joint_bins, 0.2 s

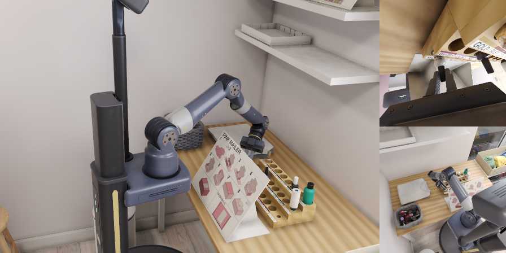R joints -9 71 57 -21 98 158, 495 -12 98, -62 -46 -64, 60 -80 -1, 15. Torso joints 534. Base. Camera -482 -1271 1034, 42 80 -44, 89 -45 4

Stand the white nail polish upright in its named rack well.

128 130 127 128 127 128 27 128 128 128 128
